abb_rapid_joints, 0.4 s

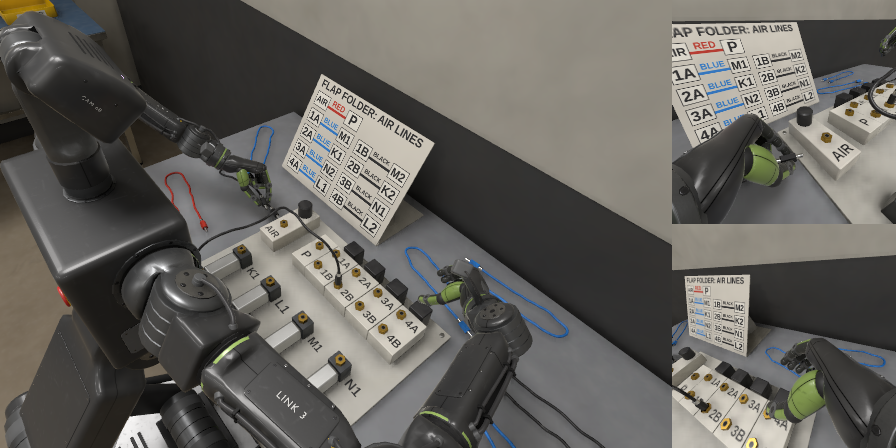R joints 60 82 -65 95 130 -48 -2, 468 -332 158, -11 67 -73, 99 17 1, 60, tips 15 10 125, 21 84 125, 4 85 125, -12 85 122, -28 87 110. L joints 103 73 -137 125 9 -7 110, 397 170 59, -2 -59 -81, -96 25 -16, 2, tips 16 -34 124, 16 -57 125, 7 -45 63, -10 -43 56, -22 -42 51. Torso joints 409. Base. Camera -28 -564 826, 48 51 -71, 76 -64 6
T_ROB_R: MoveAbsJ [60.2,82.1,-65.1,94.6,130.2,-48.1,-2.3], vmax, fine, tool0;
T_ROB_R: g_MoveTo 59.7;
T_ROB_R: Set_thumb [15.0,9.7,124.6];
T_ROB_R: Set_index [20.8,84.4,125.4];
T_ROB_R: Set_middle [4.1,84.5,125.3];
T_ROB_R: Set_ring [-12.4,85.2,121.6];
T_ROB_R: Set_little [-27.9,86.9,109.6];
T_ROB_L: MoveAbsJ [102.7,72.7,-137.1,124.9,8.8,-7.3,109.6], vmax, fine, tool0;
T_ROB_L: g_MoveTo 1.9;
T_ROB_L: Set_thumb [15.8,-34.5,124.2];
T_ROB_L: Set_index [15.8,-57.4,125.4];
T_ROB_L: Set_middle [6.8,-45.3,62.9];
T_ROB_L: Set_ring [-10.4,-42.8,55.8];
T_ROB_L: Set_little [-21.9,-42.1,50.8];
Set_torso [409.4];
Set_base [0.0,0.0,0.0];

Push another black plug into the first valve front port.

T_ROB_R: g_MoveTo 59.9;
T_ROB_R: Set_thumb [15.2,9.6,124.6];
T_ROB_R: Set_index [20.8,84.1,125.4];
T_ROB_R: Set_middle [4.1,84.7,125.3];
T_ROB_R: Set_ring [-12.5,85.3,121.6];
T_ROB_L: MoveAbsJ [106.9,66.5,-139.5,121.3,5.8,0.4,103.6], vmax, fine, tool0;
T_ROB_L: g_MoveTo 0.0;
T_ROB_L: Set_thumb [16.9,-49.5,119.1];
T_ROB_L: Set_index [17.9,-42.5,119.5];
T_ROB_L: Set_ring [-10.2,-42.5,56.0];
T_ROB_L: Set_little [-21.4,-42.0,50.7];
Set_base [0.1,0.2,0.0];
